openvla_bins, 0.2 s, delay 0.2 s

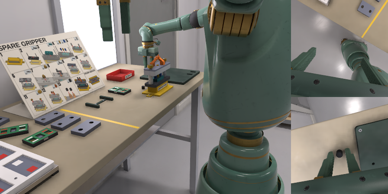R 19 -172 1574, 4 93 35, 86 15 -49, 28. L -65 -152 626, 4 93 35, 25 -35 90, 110. Base. Camera 400, -4 -93 -35

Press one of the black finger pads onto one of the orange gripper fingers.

128 128 128 128 128 128 19 128 128 128 128 128 128 255 128 128 128
